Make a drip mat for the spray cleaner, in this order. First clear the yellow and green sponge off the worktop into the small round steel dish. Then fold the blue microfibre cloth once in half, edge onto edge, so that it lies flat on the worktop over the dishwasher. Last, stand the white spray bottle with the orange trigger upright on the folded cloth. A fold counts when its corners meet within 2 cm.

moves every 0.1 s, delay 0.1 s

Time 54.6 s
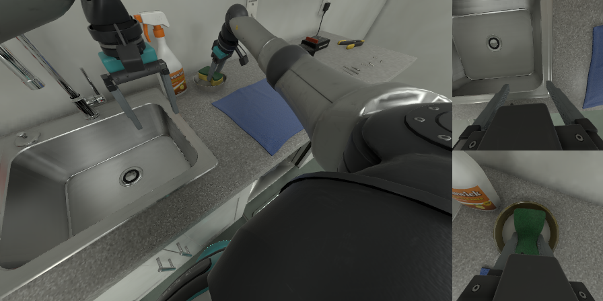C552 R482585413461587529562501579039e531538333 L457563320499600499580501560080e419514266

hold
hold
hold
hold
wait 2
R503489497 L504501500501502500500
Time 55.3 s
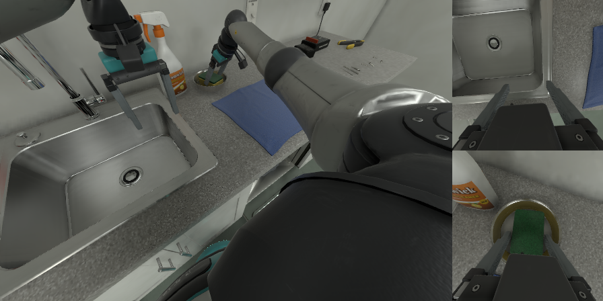C552 R482588413462587530562501578072e530539332 L457563320499600499580501560080e419514266

R507477494 L508502500502504500500
R514466490500499499500 L514503500503506500500
R520462487500497498495 L520505501505509500495
R531471483499493496500 L527507502507512500500
R541486480499489495495 L532508502508515500493
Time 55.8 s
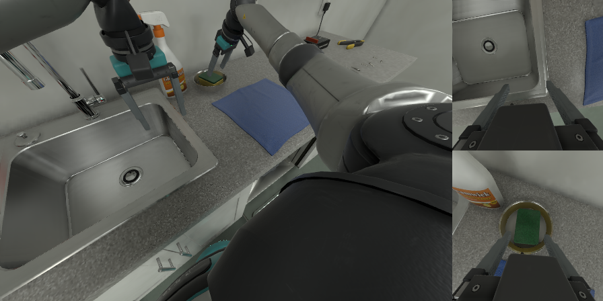C552 R488574409462588530561499579068e539537333 L463564320499600504585498552076e420515267

R547499479499486494500 L534508502508516500500
R549506479498485493496 L535509501509516500494
R549508479498484492500 L535509501509516500500
R549508479498484492495 L535508501508516499495
R549508479498485493500 L536508501508516499500
